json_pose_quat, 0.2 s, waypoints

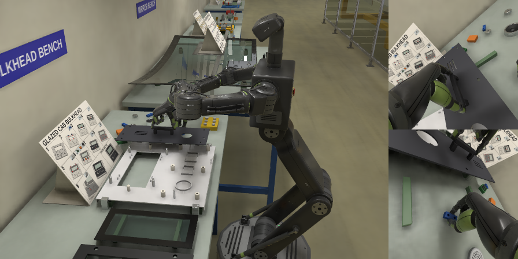R 477 -39 21, 0 0 -100, 52 85 0, 2, tips 14 35 124, 17 59 126, 6 44 66, -9 40 58, -21 40 53. L 499 154 132, 0 0 -100, -99 -14 0, 63, tips 15 7 124, 15 -97 126, 6 -45 63, -10 -43 56, -22 -42 51. Base. Camera -73 1574 846, 26 -86 -43, -96 -28 -1
{"right": {"position": [0.477, -0.039, 0.021], "rotation": [0.000, -0.270, -0.963, 0.000], "gripper": 0.002, "thumb": [0.014, 0.035, 0.124], "index": [0.017, 0.059, 0.126], "middle": [0.006, 0.044, 0.066], "ring": [-0.009, 0.040, 0.058], "little": [-0.021, 0.040, 0.053]}, "left": {"position": [0.499, 0.154, 0.132], "rotation": [0.002, 0.754, -0.657, 0.000], "gripper": 0.063, "thumb": [0.015, 0.007, 0.124], "index": [0.015, -0.097, 0.126], "middle": [0.006, -0.045, 0.063], "ring": [-0.010, -0.043, 0.056], "little": [-0.022, -0.042, 0.051]}, "base": [0.000, 0.000, 0.000]}

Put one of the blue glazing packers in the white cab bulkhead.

{"right": {"position": [0.476, -0.039, 0.047], "rotation": [-0.001, -0.270, -0.963, -0.001], "gripper": 0.000, "thumb": [0.018, 0.060, 0.114], "index": [0.020, 0.033, 0.114], "middle": [0.006, 0.044, 0.064], "ring": [-0.009, 0.041, 0.057], "little": [-0.021, 0.041, 0.051]}, "left": {"position": [0.499, 0.154, 0.133], "rotation": [0.001, 0.754, -0.657, -0.001], "gripper": 0.048, "thumb": [0.016, -0.022, 0.127], "index": [0.016, -0.071, 0.128], "middle": [0.006, -0.044, 0.063], "ring": [-0.010, -0.042, 0.056]}}
